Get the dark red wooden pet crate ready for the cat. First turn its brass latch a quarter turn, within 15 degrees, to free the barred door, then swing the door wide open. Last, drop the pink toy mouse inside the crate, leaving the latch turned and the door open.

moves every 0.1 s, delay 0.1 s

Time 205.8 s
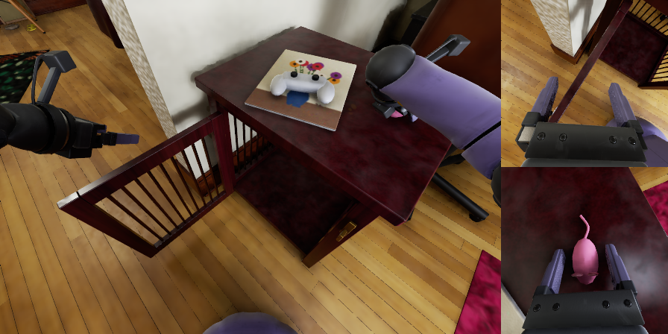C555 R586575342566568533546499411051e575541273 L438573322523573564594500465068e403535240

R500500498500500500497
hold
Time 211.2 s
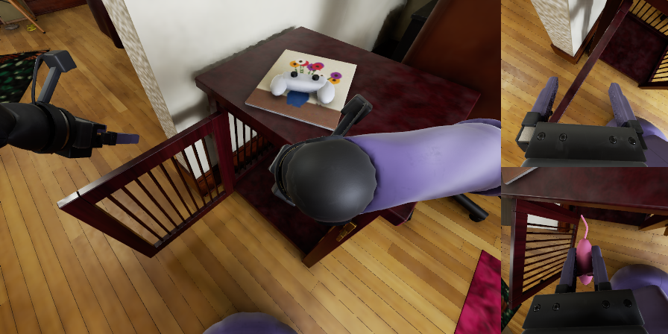C555 R513575299502581559586528458018e567539278 L438573322523573564594500465068e403535240

R471541499497496489497e458508514
R481544504500498484497e456507510
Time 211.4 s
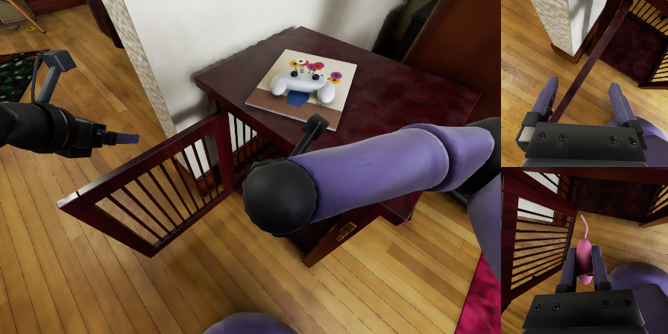C555 R507584299507582557590520460018e558541281 L438573322523573564594500465068e403535240

R492546508504498479497e456506506
R502546511506497475497e459512501
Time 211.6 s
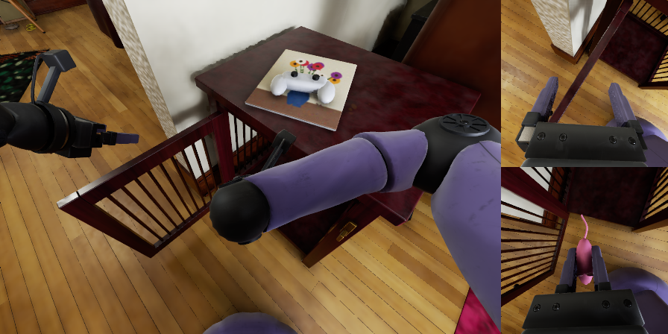C555 R505595301519578559592506462018e548542283 L438573322523573564594500465068e403535240

R512541512507496473497e466518497
R520537511507496472497
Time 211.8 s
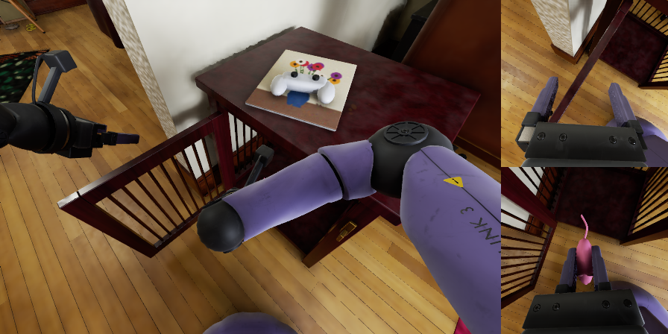C555 R507604304533569564593489464018e540546282 L438573322523573564594500465068e404535240

R527533512507496472497
R532530514505496472497
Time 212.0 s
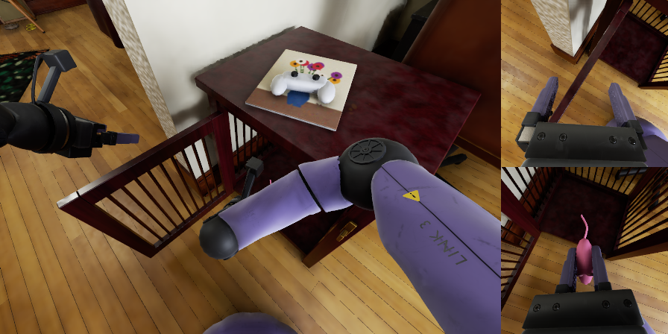C555 R513612306545557568589471465018e536551280 L438573322523573564594500465068e404535240

R536527518502496473497
R539524522500496476497
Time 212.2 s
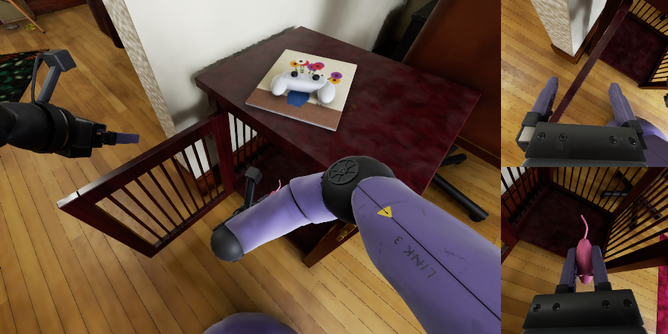C555 R521618311554546570582453467018e534556278 L438573322523573564594500465068e404535240

R541521524497497481497
R542519525495498486497
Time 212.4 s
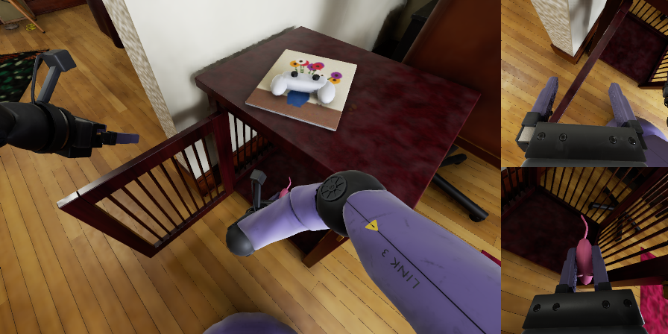C555 R529623316559538571575440470018e535560276 L438573322523573564594500465068e403535240

R543515525495499491497
R544512526496499494497e516514493
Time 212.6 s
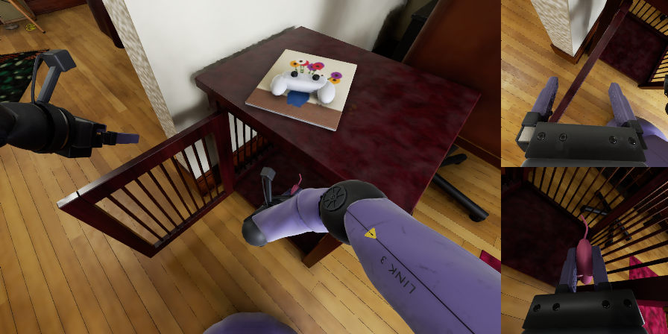C555 R539627322562536570570434473018e537563275 L438573322523573564594500465068e403535240

R545510526498500496497e514517490
R544507525501502498497
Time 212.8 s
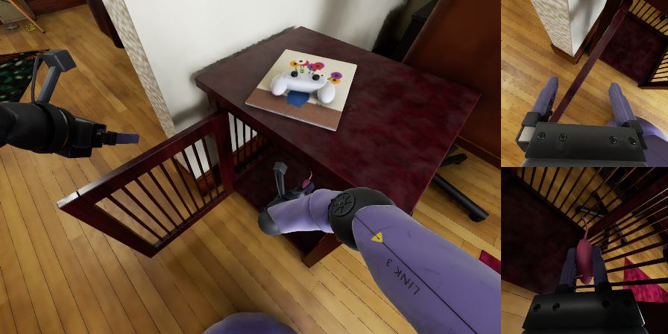C555 R549630328563536569567431474018e540566273 L438573322524573564594500465068e403535240

R535503519502502499497
R526500513503501500497
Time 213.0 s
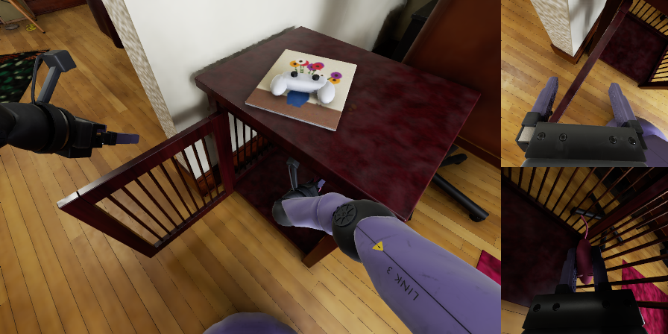C555 R557631333565534568566431471018e540570270 L438573322524573564594500465068e403535240

R521498509503501500500e485521479
R513496503e486517482
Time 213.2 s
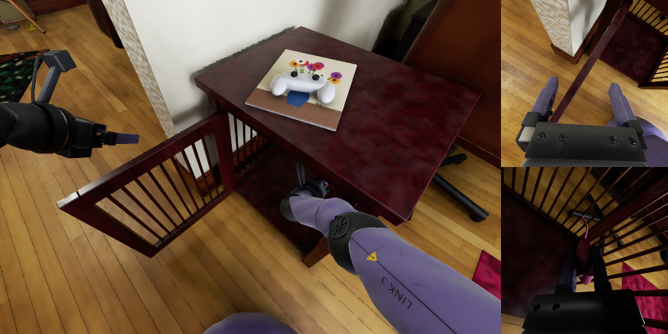C555 R561632335566533568566431469018e537574266 L438573322524573564594500465068e403535240

Re493507491
R501496497501499500497
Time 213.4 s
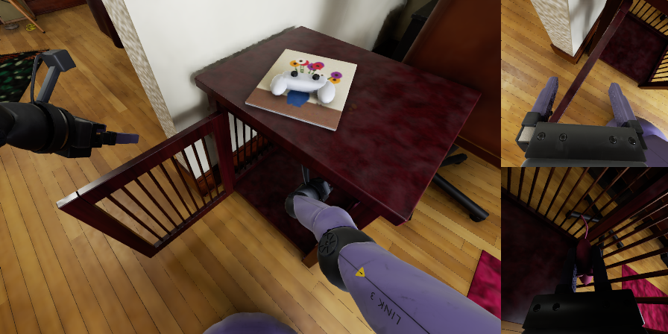C555 R562631336566532568566431469018e536576263 L438573322524573564594500465068e403535240

R501497497500500500497
R500497497500500500500
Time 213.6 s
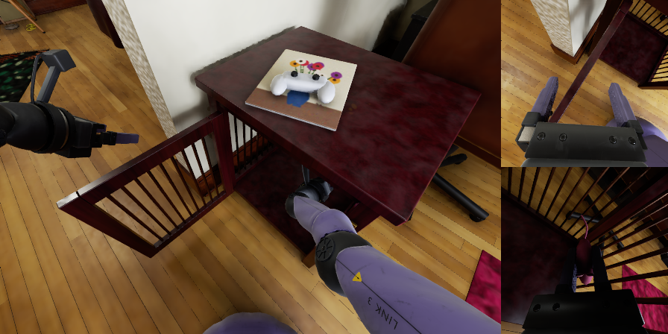C555 R562631336565532568566431469018e535576263 L438573322524573564594500465068e403535240

R500497497500500500497
hold
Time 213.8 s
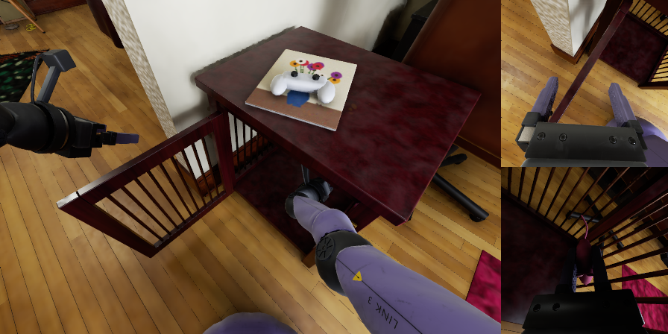C555 R562631336565532568566431469018e535576263 L438573322524573564594500465068e403535240

hold
R501497498500500500530
hold
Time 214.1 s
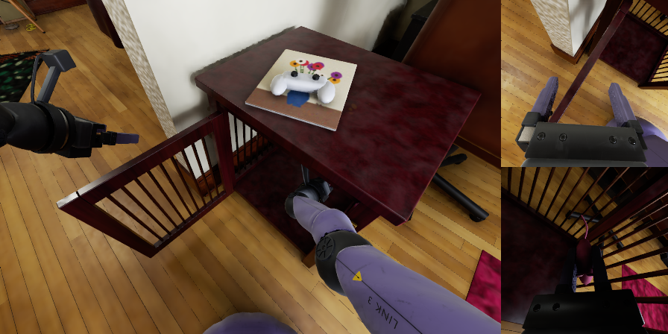C555 R562631336565532568566431469018e536576263 L438573322524573564594500465068e403535240

hold
hold
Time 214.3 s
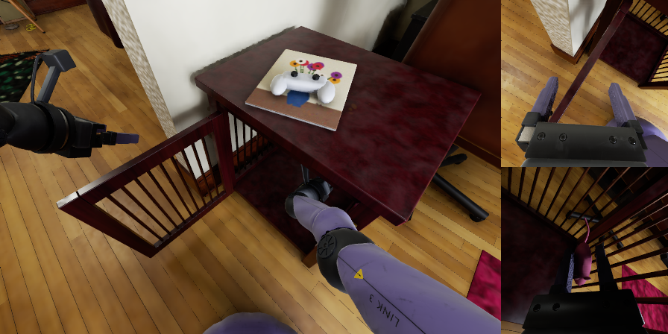C555 R562631336565532568566431469042e536576264 L438573322524573564594500465068e403535240

hold
hold
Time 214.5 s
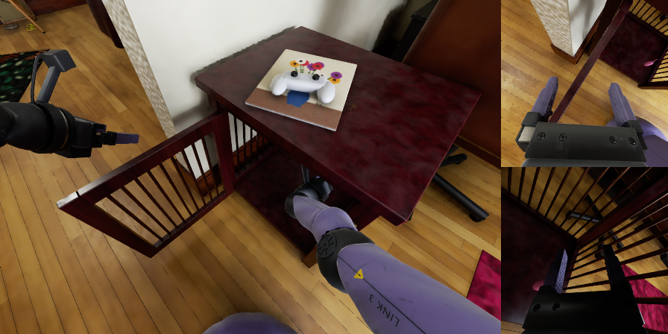C555 R562631336565532568566431469048e536576264 L438573322524573564594500465068e403535240

R496497496500500501500e508491510
R489497491499499501500
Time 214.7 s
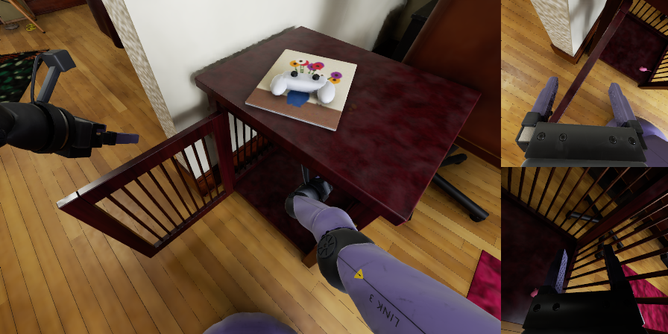C555 R561632336565532568566431469048e537574266 L438573322524573564594500465068e403535240

R483495488498499501500
R482494487498499501500
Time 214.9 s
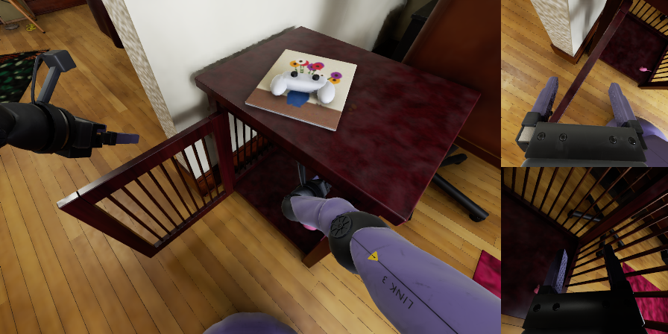C555 R557631333564534569567431471048e541569270 L438573322524573564594500465068e403535240

R475493483498498501500
R465492477498497502500
